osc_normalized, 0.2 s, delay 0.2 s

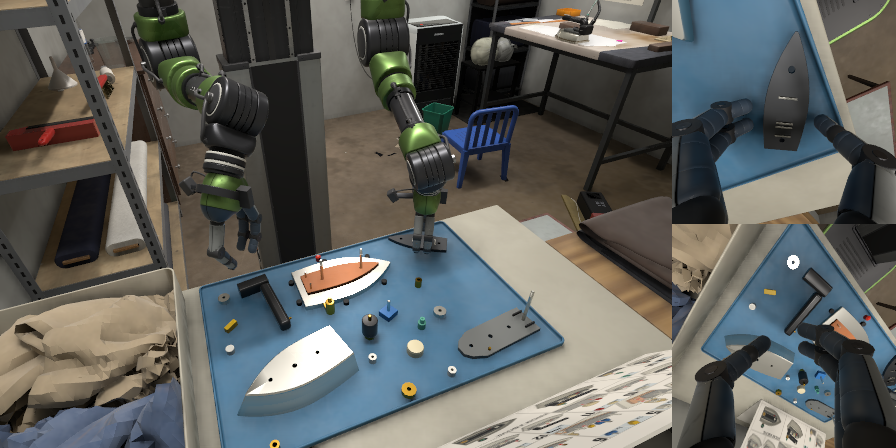R 419 -202 982, 1 0 -100, -75 67 0, 29, tips 0 -23 145, 12 23 147, -12 23 147. L 342 212 825, 0 0 -100, -83 56 0, 66, tips 0 42 142, 12 -41 143, -12 -41 143. Base. Camera 975 -220 1419, -76 26 -59, 36 93 -4

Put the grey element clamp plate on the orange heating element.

[0.000, 0.000, 0.000, 0.000, 0.000, 0.000, 0.53, 0.000, 0.000, 0.000, 0.000, 0.000, 0.000, 0.000, 0.000, 0.000, -0.013, -0.001, -0.015, 0.000, 0.001, -0.014, 0.19, 0.000, -0.035, 0.004, 0.000, 0.014, 0.019, 0.000, 0.014, 0.019, 0.000, 0.000, 0.000]
